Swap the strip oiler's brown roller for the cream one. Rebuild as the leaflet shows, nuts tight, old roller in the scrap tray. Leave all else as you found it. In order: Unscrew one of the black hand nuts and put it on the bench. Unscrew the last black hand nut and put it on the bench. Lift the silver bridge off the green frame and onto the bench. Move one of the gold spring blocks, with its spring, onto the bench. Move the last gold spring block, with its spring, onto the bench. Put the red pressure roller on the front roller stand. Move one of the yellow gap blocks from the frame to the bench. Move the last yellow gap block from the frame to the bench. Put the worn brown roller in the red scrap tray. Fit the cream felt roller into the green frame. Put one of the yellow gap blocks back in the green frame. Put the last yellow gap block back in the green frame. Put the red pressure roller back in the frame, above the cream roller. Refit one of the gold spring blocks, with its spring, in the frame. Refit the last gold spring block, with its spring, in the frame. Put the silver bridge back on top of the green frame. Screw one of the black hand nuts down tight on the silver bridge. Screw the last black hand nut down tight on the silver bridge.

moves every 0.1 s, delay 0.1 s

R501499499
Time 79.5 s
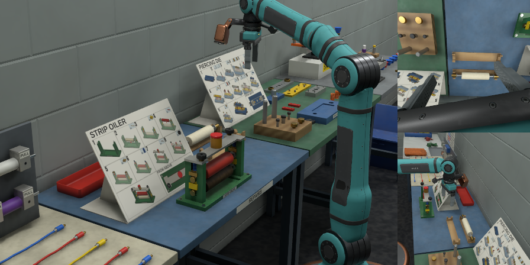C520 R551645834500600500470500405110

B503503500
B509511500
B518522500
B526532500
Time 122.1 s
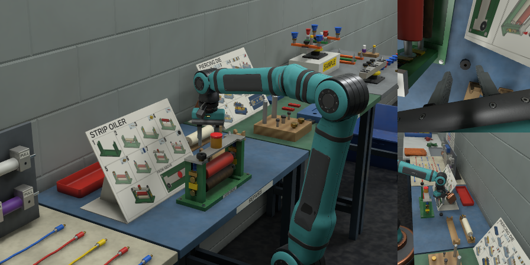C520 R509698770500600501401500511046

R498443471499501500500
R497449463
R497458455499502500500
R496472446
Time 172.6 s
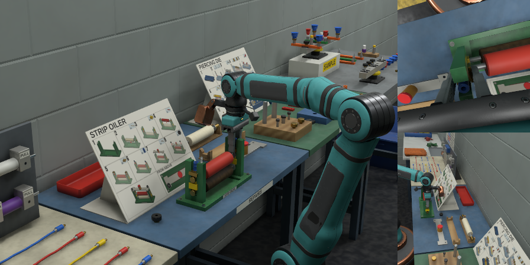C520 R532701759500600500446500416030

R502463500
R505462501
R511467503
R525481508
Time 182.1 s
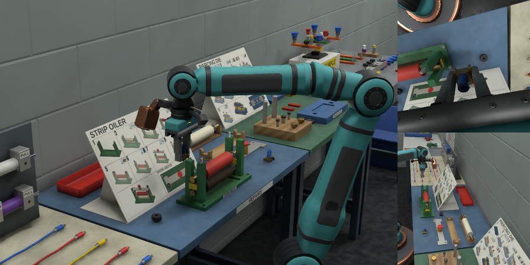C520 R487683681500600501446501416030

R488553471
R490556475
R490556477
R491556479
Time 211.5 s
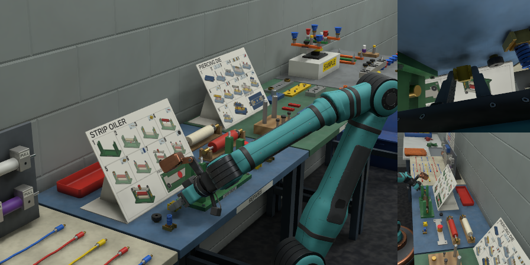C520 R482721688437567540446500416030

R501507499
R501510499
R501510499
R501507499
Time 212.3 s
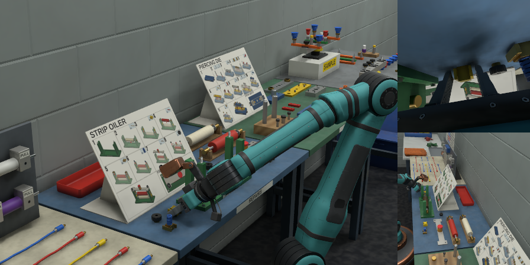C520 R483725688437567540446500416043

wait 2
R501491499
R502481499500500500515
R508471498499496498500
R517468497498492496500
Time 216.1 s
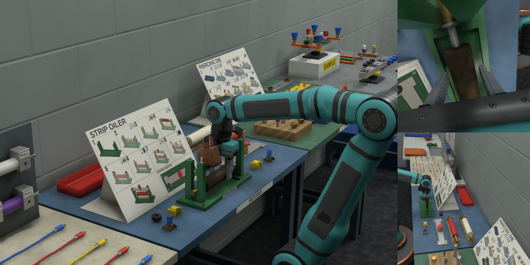C520 R520718739500600500584500446044

R500499500500500500490
R500499500500500500490
R501499500500500500490
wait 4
R500491500
R500482500
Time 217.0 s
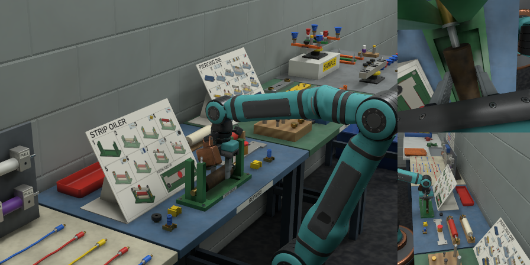C520 R520718740500600500584500446043

R500468500
R501458500
R501451500
R501449500
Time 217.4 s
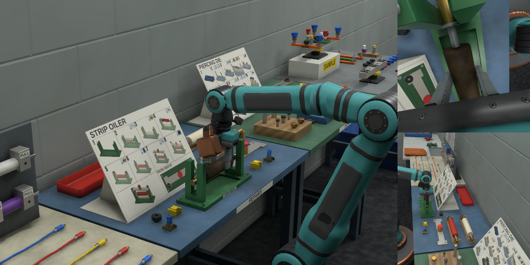C520 R520705739500600500584500446043

R500450500
R500451500
R495451501
R489450502
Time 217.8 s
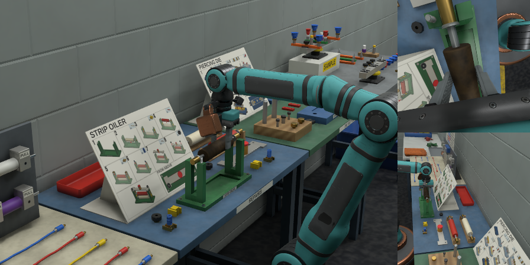C520 R519687740500600500585500447043

R479448505500500499500
R472447507500500498500
R466446508500500498500
R465447508500500498500
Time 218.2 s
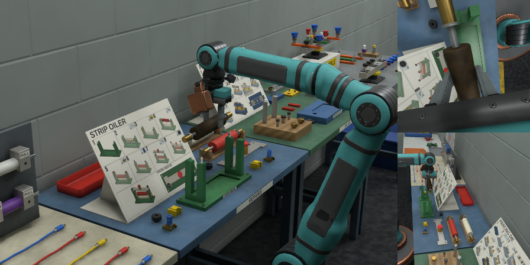C520 R510668742502600500584498447043

R463449509499500498500
R460452510499500498500
R454459511499500498500
R448468512500500498500
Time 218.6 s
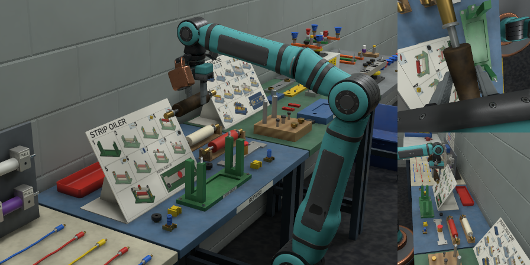C520 R495651745505600500584496446043

R444479513500499498500
R441487513
R440493514500500499500
R439497514500500498500
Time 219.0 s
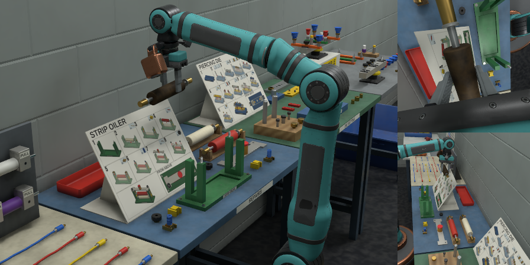C520 R474646750508600500584494447043

R439501514
R440505514499499498500
R443514513
R447524512500500498500
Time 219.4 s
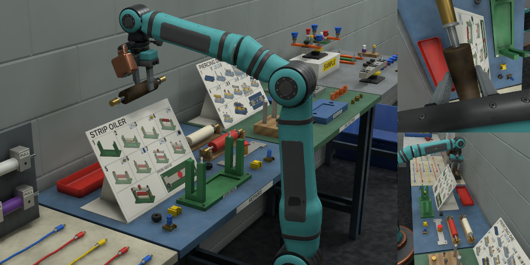C520 R451648755511599500585491447043

R454536510500500498500
R462544508500500498500
R469551507
R473554506500500499500
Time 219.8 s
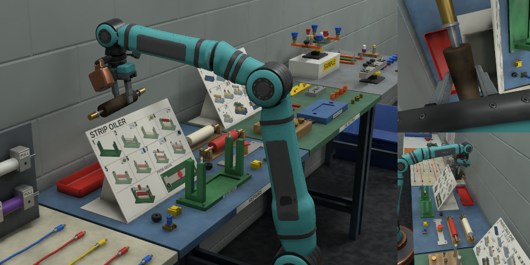C520 R436664759514599500584488447043

R475556506499500499500
R475557505499499498500
R475556505
R476555505500500499500
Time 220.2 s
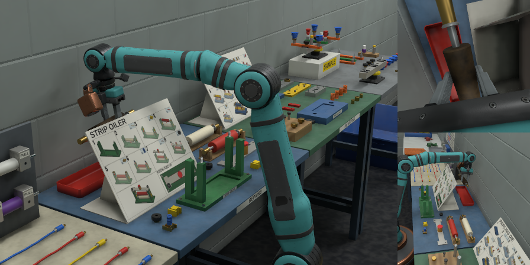C520 R426685761516599500584486448043

R479555505500500499500
R482553504
R489543502
R496529500499500500500
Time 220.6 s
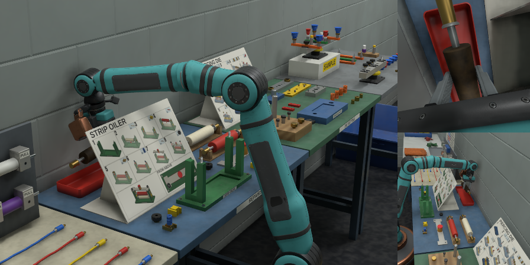C520 R419705763518598500584485447043

R500513499
hold
hold
R501498500
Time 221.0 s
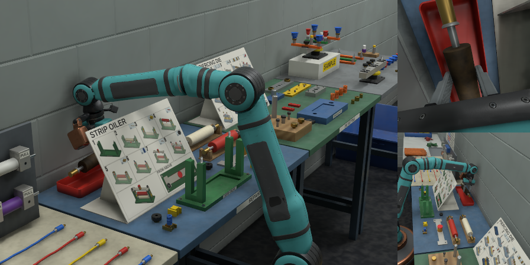C520 R419709763518598499584484447043

hold
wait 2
R500504499
R499512499500501500500
R499519499
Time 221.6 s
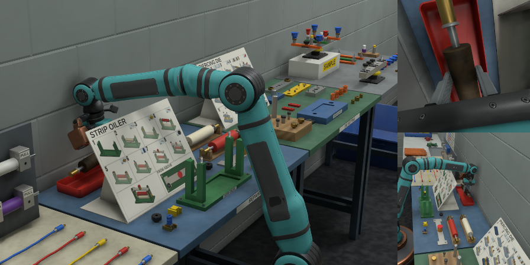C520 R419710763518598499584484447043

R499521500
R500519500499501501500
R501516500
R501509499
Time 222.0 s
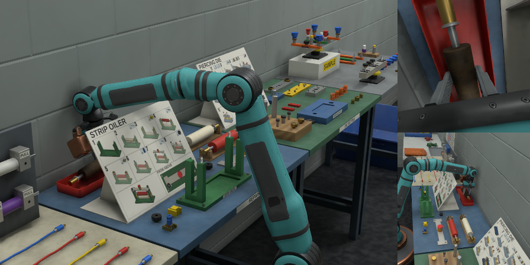C520 R418719763518598499583484446043

R501504499500500500510
R501500499500500500509
hold
hold
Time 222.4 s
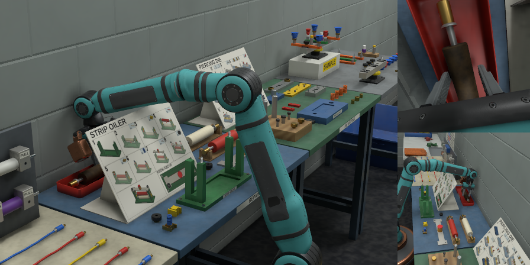C520 R418721763518598499583484446052

hold
hold
R500490499
R499480499
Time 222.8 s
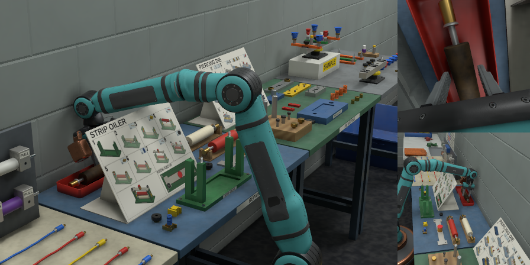C520 R418720763518598498583484446052

R499466499
R501459498501500500506
R512466492501500501500
R526479489
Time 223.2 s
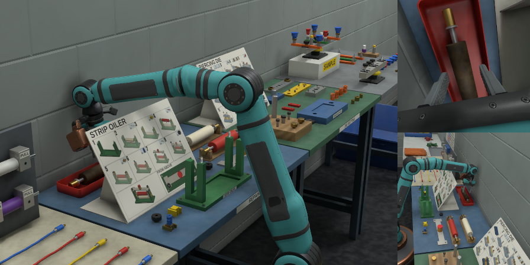C520 R419708762517598499583485446058

R543491496500500502500
R553496509500500503500
R554498526500500503500
R550499538500500503500
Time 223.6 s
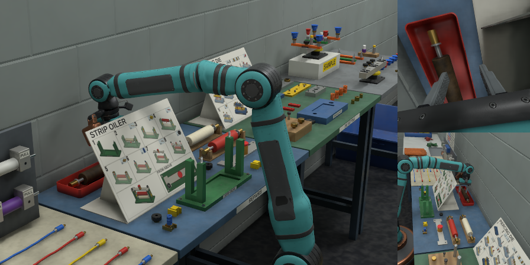C520 R436706764514599499583488446058

R545500547500500502500
R543499550500500502500
R543499551501500502500
R543499550501500502500
